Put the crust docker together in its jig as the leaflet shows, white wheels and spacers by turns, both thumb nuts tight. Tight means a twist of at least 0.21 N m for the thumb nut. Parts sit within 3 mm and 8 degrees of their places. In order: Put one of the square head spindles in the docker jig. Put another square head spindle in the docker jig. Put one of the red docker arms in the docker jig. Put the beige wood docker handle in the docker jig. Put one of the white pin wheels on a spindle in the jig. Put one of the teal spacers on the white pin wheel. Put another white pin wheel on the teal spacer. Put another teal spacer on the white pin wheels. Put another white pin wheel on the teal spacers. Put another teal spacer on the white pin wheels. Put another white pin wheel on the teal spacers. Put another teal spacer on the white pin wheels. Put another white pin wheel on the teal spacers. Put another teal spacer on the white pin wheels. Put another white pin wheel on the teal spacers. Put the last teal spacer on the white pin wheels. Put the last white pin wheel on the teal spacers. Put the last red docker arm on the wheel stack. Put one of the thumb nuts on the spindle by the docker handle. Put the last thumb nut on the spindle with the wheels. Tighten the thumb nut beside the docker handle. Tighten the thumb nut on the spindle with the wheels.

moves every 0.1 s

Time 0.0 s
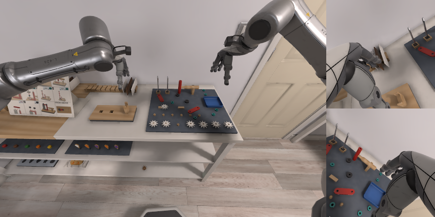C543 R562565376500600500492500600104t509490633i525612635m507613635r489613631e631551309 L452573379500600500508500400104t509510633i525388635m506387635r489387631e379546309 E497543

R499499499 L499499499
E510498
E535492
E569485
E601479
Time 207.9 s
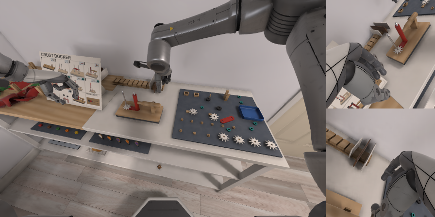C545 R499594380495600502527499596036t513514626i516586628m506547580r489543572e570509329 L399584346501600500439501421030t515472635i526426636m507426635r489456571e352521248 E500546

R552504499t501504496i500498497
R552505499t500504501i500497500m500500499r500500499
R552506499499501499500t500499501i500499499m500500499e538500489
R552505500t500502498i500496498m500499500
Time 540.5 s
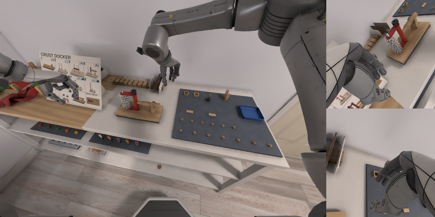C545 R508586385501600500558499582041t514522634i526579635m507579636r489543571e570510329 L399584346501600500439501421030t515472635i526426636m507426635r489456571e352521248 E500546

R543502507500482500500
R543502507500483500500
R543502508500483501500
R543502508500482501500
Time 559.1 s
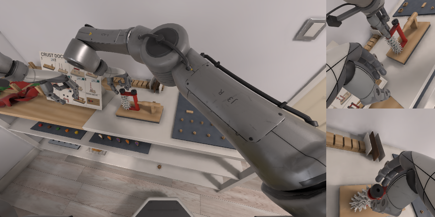C545 R446594376501600501572499569040t514523634i526579635m507578636r489544567e504530319 L399584346501600500439501421030t515472635i526426636m507426635r489456571e353521248 E500546

Rr500499505
hold
Rr500500502
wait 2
R501495499
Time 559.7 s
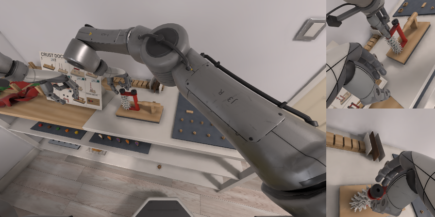C545 R446594376501600501572499569040t514523634i526579635m507579636r489543571e504530319 L399584346501600500439501421030t515472635i526426636m507426635r489456571e353521248 E500546

R501490499
R502481498
R503475498500499500500
R508475497500497500500
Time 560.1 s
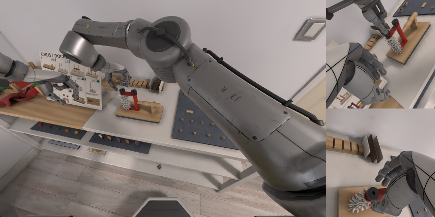C545 R446588376501600501572499570040t514523634i526579635m507579636r489543571e505526318 L399584346501600500439500421030t515472635i526426636m507426635r489456571e353521248 E500546

R515480497501493500500
R521488496502488499500
R524496495502485499500
R526499494502483499500
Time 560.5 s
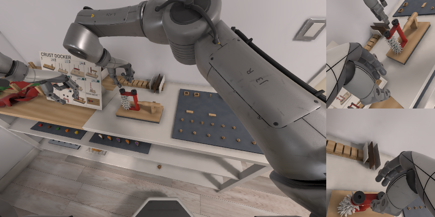C545 R453583375501600504560496580040t514523634i526579635m507579636r489543571e518516323 L399584346501600500439501421030t515472635i526426636m507426635r489456571e353521248 E500546

R528500494502483499500
R529500494502483499500
R528500494502483499500
R528500494502483499500
